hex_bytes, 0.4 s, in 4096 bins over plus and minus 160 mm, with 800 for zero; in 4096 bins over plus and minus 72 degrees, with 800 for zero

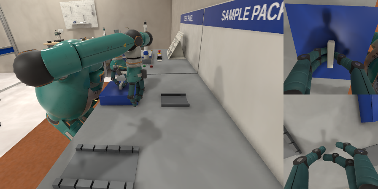R -35 292 553, 0 100 0, 38 0 92, 10, tips 0 -22 146, 12 21 147, -12 -12 128. L -135 319 810, 4 100 0, -100 4 9, 10, tips 0 13 145, 12 -13 146, -12 -13 147. Base. Camera 1247, -2 43 90, 100 5 0

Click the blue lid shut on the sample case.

800800800800800800EC08008008008008008008008008007F3813865800800800FFF800800800800800800800800800800800800
